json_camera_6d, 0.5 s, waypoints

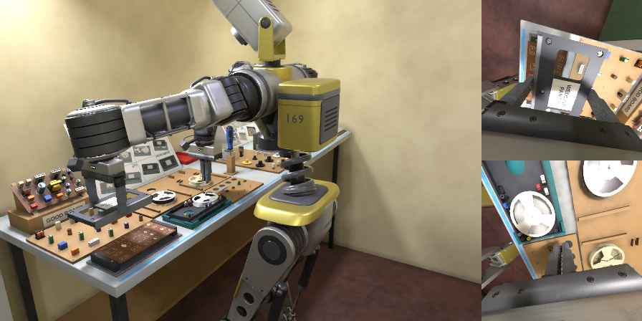R -119 59 1257, 2 96 29, -84 -14 53, 4. L -339 111 921, 2 95 30, -84 -14 52, 101. Base. Camera 1304, -2 -95 -30
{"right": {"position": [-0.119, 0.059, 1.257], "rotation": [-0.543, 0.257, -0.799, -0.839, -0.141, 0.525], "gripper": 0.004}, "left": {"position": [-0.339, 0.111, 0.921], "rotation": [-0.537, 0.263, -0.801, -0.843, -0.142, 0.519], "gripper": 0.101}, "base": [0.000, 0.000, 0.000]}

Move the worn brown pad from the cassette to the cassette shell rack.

{"right": {"position": [-0.118, 0.024, 1.388], "rotation": [-0.544, 0.261, -0.798, -0.839, -0.142, 0.525], "gripper": 0.000}, "left": {"position": [-0.339, 0.111, 0.921], "rotation": [-0.537, 0.263, -0.801, -0.843, -0.141, 0.519], "gripper": 0.095}, "base": [0.000, 0.000, 0.000]}
